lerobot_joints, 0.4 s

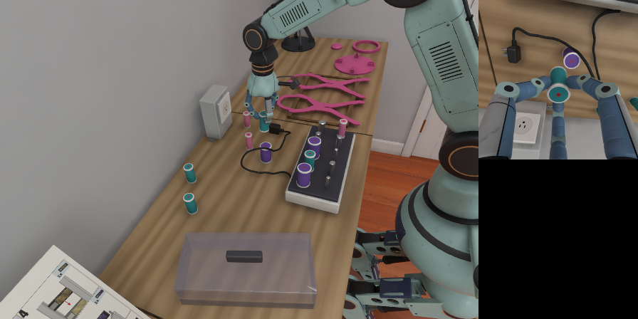R joints 11 16 96 3 56 -81, 470 -93 158, 1 0 -100, 37 93 0, 24, tips 0 -20 146, 18 11 146, -17 10 146. Torso joints 155. Base. Camera 193 627 716, 34 -64 -69, -92 -39 -9
{"j1.pos": 11.3, "j2.pos": 15.9, "j3.pos": 96.4, "j4.pos": 2.6, "j5.pos": 55.8, "j6.pos": -80.6, "grip.pos": 17, "thumb_x.pos": 0.0, "thumb_y.pos": -19.8, "thumb_z.pos": 146.2, "index_x.pos": 17.7, "index_y.pos": 10.7, "index_z.pos": 146.4, "middle_x.pos": -17.1, "middle_y.pos": 9.9, "middle_z.pos": 145.7, "t1.pos": 155.0, "forward.pos": 0.0, "left.pos": 0.0, "turn_left.pos": 0.0}

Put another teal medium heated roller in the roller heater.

{"j1.pos": 16.8, "j2.pos": 3.5, "j3.pos": 112.2, "j4.pos": 4.0, "j5.pos": 53.3, "j6.pos": -89.2, "grip.pos": 6, "thumb_x.pos": 0.0, "thumb_y.pos": -5.0, "thumb_z.pos": 139.1, "index_x.pos": -1.4, "index_y.pos": -2.1, "index_z.pos": 135.3, "middle_x.pos": 2.0, "middle_y.pos": -0.6, "middle_z.pos": 134.5, "t1.pos": 155.0, "forward.pos": 0.0, "left.pos": 0.1, "turn_left.pos": 0.0}
